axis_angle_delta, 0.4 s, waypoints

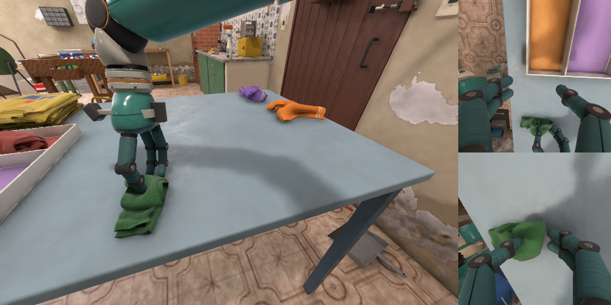R 451 50 27, -24 8 -97, 92 -30 -25, 40, tips 0 -29 145, 12 28 147, -12 28 147. L 398 271 117, -1 0 -100, 100 0 -1, 69, tips 0 44 145, 12 -43 147, -12 -43 147. Base. Head -17 34. Camera 192 -26 235, 79 -24 -57, -30 -95 0

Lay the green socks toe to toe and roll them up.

right position: -0.1 0.0 -0.5; rotation: 0.04 -0.20 0.98 0.5; gripper: 4.0; index: 0.0 0.0 0.0; middle: 0.0 -0.1 0.0
left position: 0.0 0.0 0.0; rotation: 0.02 -0.02 1.00 0.5; gripper: 6.9; thumb: 0.0 0.0 0.0; index: 0.0 0.0 0.0; middle: 0.0 -0.1 0.0
base: 0.0 0.0 0.0
head: 0.1 -0.2
